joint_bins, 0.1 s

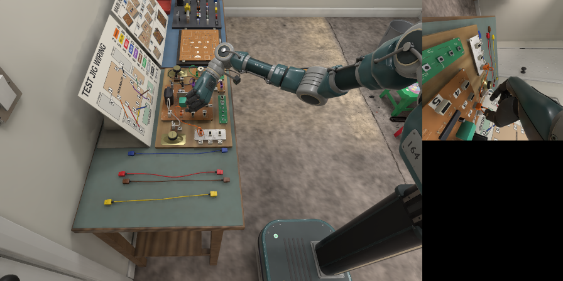R joints 10 35 22 66 -94 79 37, 536 -431 859, 75 2 -66, 0 100 3, 11, tips 15 29 124, 15 65 126, 6 43 74, -10 40 66, -21 39 60. Torso joints 778. Base. Camera 478 207 1550, -3 -57 -82, -100 3 1

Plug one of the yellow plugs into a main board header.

121 132 129 143 127 131 143 29 128 128 128 128 128 128 128 128 128 128 128 128 128 128 128 128 128 128 128
